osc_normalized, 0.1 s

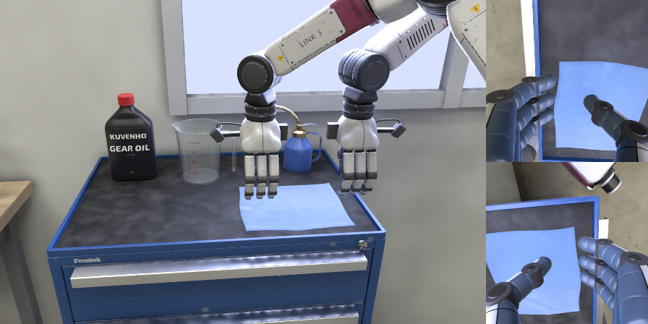R 435 102 1059, 0 0 -100, -70 71 0, 33, tips 0 -28 145, 23 22 146, 0 22 146, -23 22 146. L 571 237 1060, 0 0 -100, 70 -71 0, 34, tips 0 30 145, 23 -22 147, 0 -22 147, -23 -22 147. Camera 131 822 1440, 58 -70 -41, -77 -64 0

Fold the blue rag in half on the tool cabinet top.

[0.000, 0.000, 0.000, 0.000, 0.000, 0.000, 0.59, 0.000, -0.038, 0.018, 0.000, 0.034, 0.012, 0.000, 0.034, 0.012, 0.000, 0.034, 0.012, 0.000, 0.000, 0.000, 0.000, 0.000, 0.000, 0.57, 0.000, 0.000, 0.012, 0.000, -0.017, 0.006, 0.000, -0.017, 0.006, 0.000, -0.017, 0.006]
